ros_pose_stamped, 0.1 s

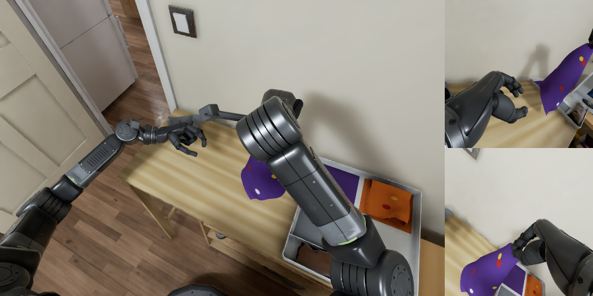R 546 -28 1191, 26 4 -96, 95 16 26, 0, tips 16 38 124, 23 47 125, 6 50 125, -10 43 56, -22 42 51. L 531 187 987, -11 -90 -42, -97 19 -14, 29, tips 15 -25 124, 24 -69 125, 6 -68 125, -10 -40 66, -21 -39 60. Base. Camera 182 -123 1613, 50 31 -81, 47 -88 -5
right_pose: {position: {x: 0.5463, y: -0.0276, z: 1.1912}, orientation: {x: 0.642, y: 0.755, z: 0.100, w: 0.088}}
right_gripper: {position: 0.0000}
right_thumb: {thumb_x: 0.0157, thumb_y: 0.0385, thumb_z: 0.1240}
right_index: {index_x: 0.0232, index_y: 0.0471, index_z: 0.1247}
right_middle: {middle_x: 0.0063, middle_y: 0.0500, middle_z: 0.1253}
right_ring: {ring_x: -0.0101, ring_y: 0.0426, ring_z: 0.0557}
right_little: {little_x: -0.0219, little_y: 0.0418, little_z: 0.0510}
left_pose: {position: {x: 0.5312, y: 0.1866, z: 0.9869}, orientation: {x: 0.507, y: -0.673, z: 0.386, w: 0.376}}
left_gripper: {position: 0.0288}
left_thumb: {thumb_x: 0.0149, thumb_y: -0.0250, thumb_z: 0.1243}
left_index: {index_x: 0.0235, index_y: -0.0692, index_z: 0.1254}
left_middle: {middle_x: 0.0065, middle_y: -0.0684, middle_z: 0.1254}
left_ring: {ring_x: -0.0099, ring_y: -0.0400, ring_z: 0.0665}
left_little: {little_x: -0.0209, little_y: -0.0386, little_z: 0.0600}
base: {forward: 0.0000, left: 0.0000, turn_left: 0.000}

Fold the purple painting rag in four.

right_pose: {position: {x: 0.5463, y: -0.0275, z: 1.1912}, orientation: {x: 0.642, y: 0.755, z: 0.100, w: 0.088}}
right_thumb: {thumb_x: 0.0160, thumb_y: 0.0479, thumb_z: 0.1212}
right_index: {index_x: 0.0222, index_y: 0.0440, index_z: 0.1236}
right_middle: {middle_x: 0.0061, middle_y: 0.0453, middle_z: 0.1230}
right_ring: {ring_x: -0.0102, ring_y: 0.0429, ring_z: 0.0554}
right_little: {little_x: -0.0214, little_y: 0.0416, little_z: 0.0515}
left_gripper: {position: 0.0291}
left_thumb: {thumb_x: 0.0151, thumb_y: -0.0248, thumb_z: 0.1243}
left_index: {index_x: 0.0235, index_y: -0.0694, index_z: 0.1255}
left_middle: {middle_x: 0.0065, middle_y: -0.0685, middle_z: 0.1255}
left_ring: {ring_x: -0.0099, ring_y: -0.0400, ring_z: 0.0667}
left_little: {little_x: -0.0206, little_y: -0.0386, little_z: 0.0601}
